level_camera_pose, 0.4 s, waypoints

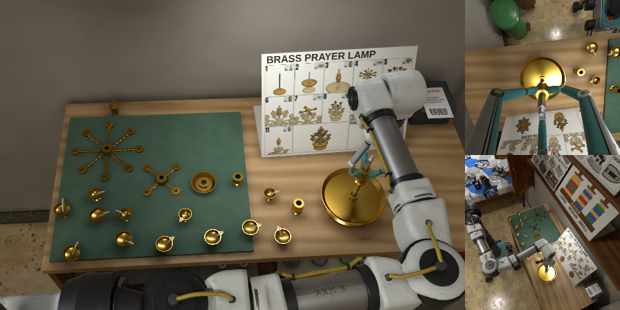R 348 1010 630, 0 100 0, -84 0 54, 20, tips 0 -16 198, 13 8 198, -15 8 199. Base. Camera 1183, 2 83 55, 100 -3 0
R587752408500600500416500554020t500500500i500500500m500500500 B500500500

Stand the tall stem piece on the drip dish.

R587767408500600500416500554005t500512496i480492492m521489491
